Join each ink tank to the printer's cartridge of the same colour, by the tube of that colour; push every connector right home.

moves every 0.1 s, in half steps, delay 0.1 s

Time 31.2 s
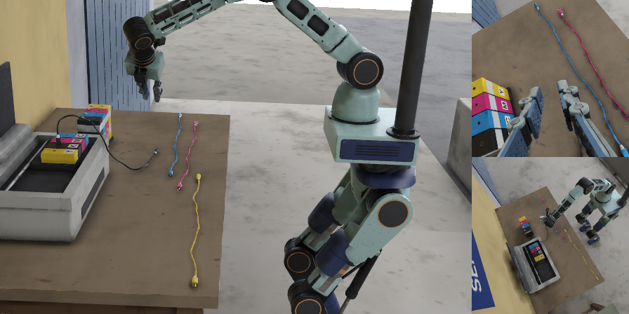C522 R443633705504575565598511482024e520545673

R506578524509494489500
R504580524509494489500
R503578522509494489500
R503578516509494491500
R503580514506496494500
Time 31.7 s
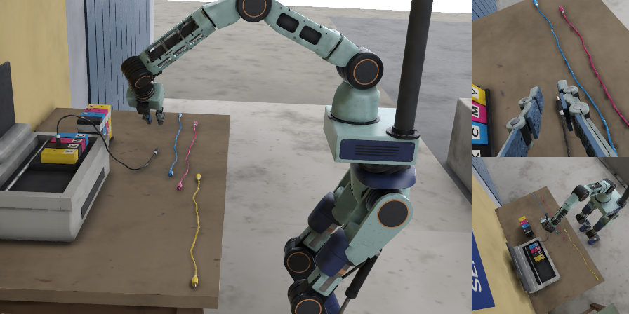C522 R444654711508569572599502487024e512557672

R503578512502498498500
R503560510
R502540506
R500520502
hold
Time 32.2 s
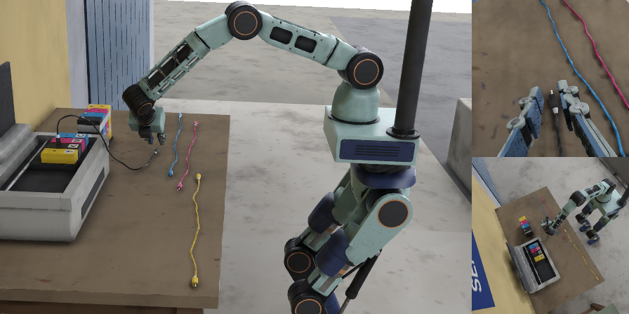C522 R445670714508567574599500489024e507568671

hold
R500498500
R500500500500500500497
R500506500
R500512500
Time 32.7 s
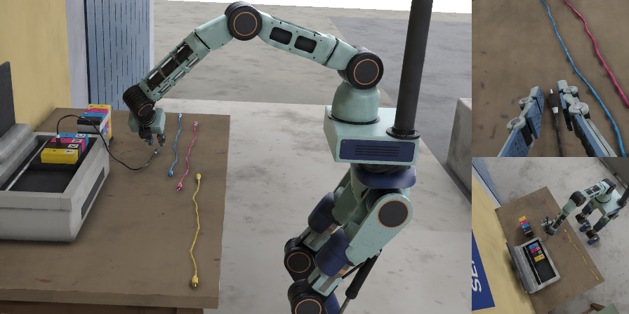C522 R445670714508567574599500489021e507569671

R498518500500502500500
R496520500
R498518500
R500512500
R498504500
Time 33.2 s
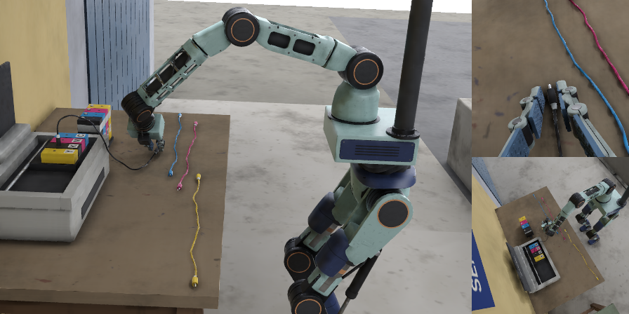C522 R444675714509567574599500488021e505573671

R498502500
hold
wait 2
R500502500
hold
R500504500
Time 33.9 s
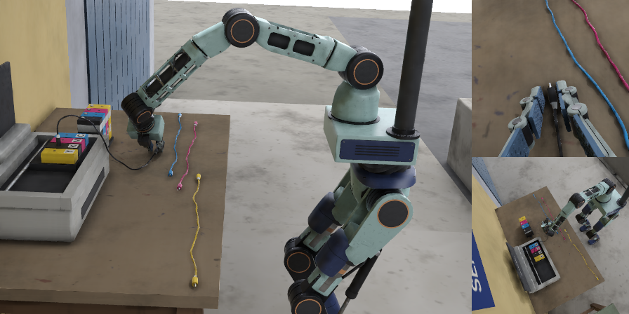C522 R444676714509567574599500488021e505573671

R500504500
R502504500
hold
R500502500
R498504500
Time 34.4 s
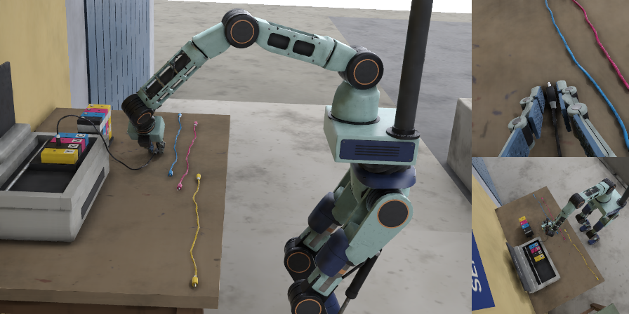C522 R444676714509567574599500488021e505574670

hold
R500500500
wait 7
R500500498500500500479
hold
hold
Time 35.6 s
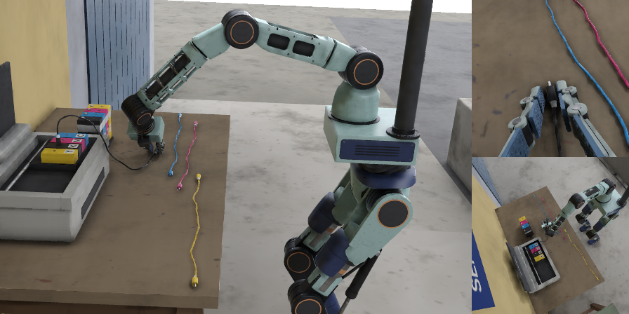C522 R444677714509567574599500488019e505574670

hold
hold
hold
hold
hold
R498476500496504504500
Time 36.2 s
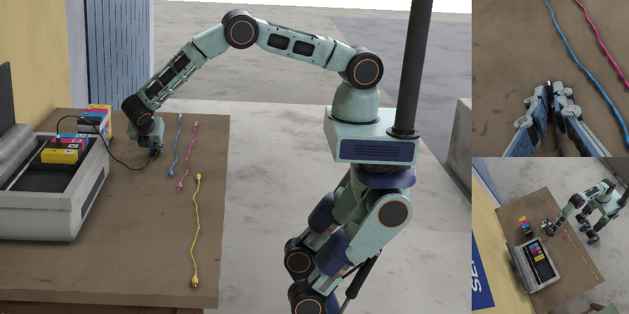C522 R444677714509567574599500488011e505574670

R498448500493508510500
R496424498487514515500
R496418498483518517500
R492428499481520519500
R490446499481520519500
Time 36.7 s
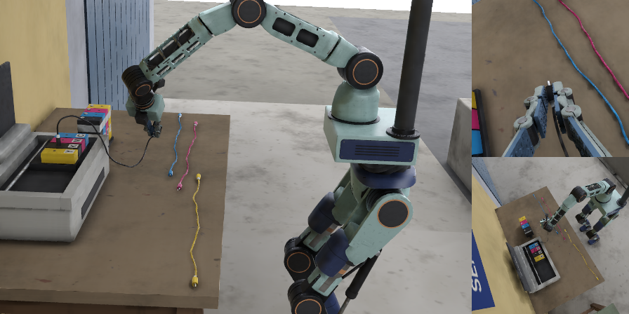C522 R443661713507575565597511477011e509561674

R488458499481520519500
R486462497481518521500
R484464497481518521500
R482466495481518521500
R480468495481520521500
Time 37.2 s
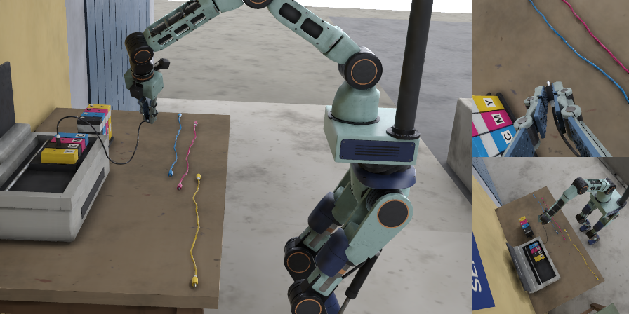C522 R440650713502586550587523457011e515550681

R482470495481520521500
R480472493481518521500
R480476493479518521500
R478478495479518521500
R476482496481518521500
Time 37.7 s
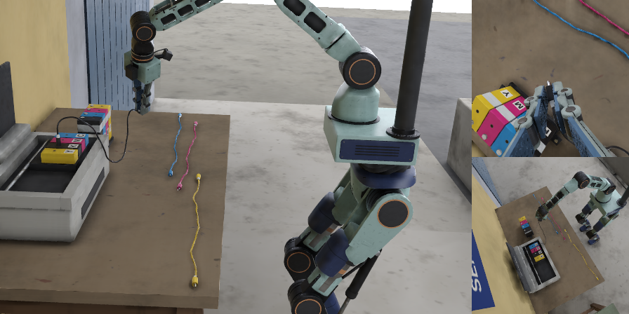C522 R434643711491593535573530438011e520543687

R476484494481518521500
R478488493481520521500
R478492495481520521500
R476494496481518521500
R476498494481518521500
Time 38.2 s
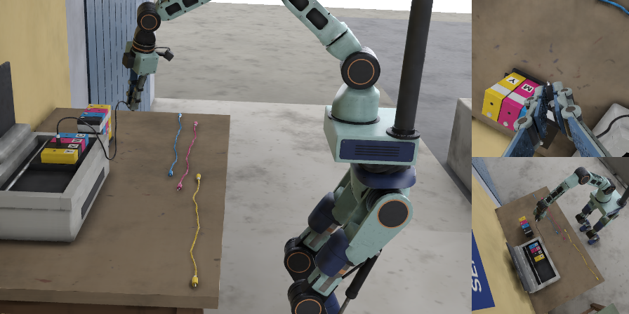C522 R428640709478595521554530421011e524539692

R476498494481518521500
R474498496481518521500
R470500496479518523500
R470502496479520523500
R470500496481520521500
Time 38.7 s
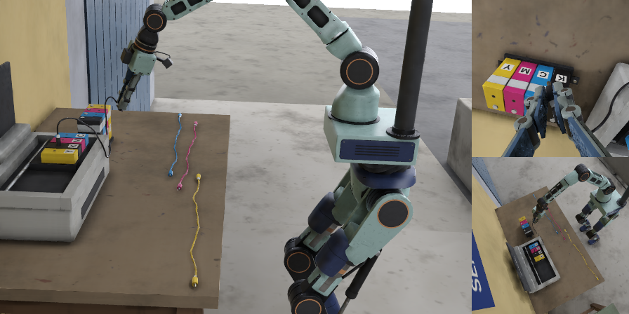C522 R420640708461592510533524409011e526537695

R470498496481518521500
R468498496481518521500
R468498496481518521500
R466500494481518521500
R466502494481518521500
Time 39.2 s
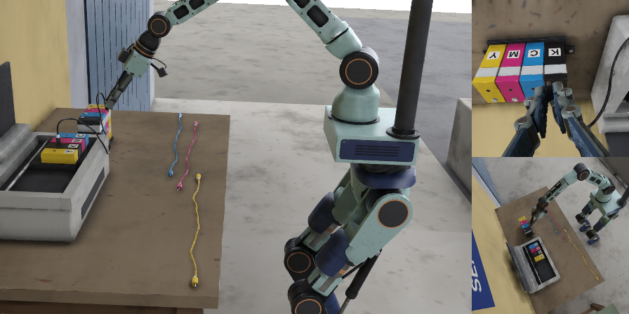C522 R411639706445583503512512401011e526538698

R468500496483518521500
R474498496485514517500
R482500497489510511500
R490500499494506506500
hold
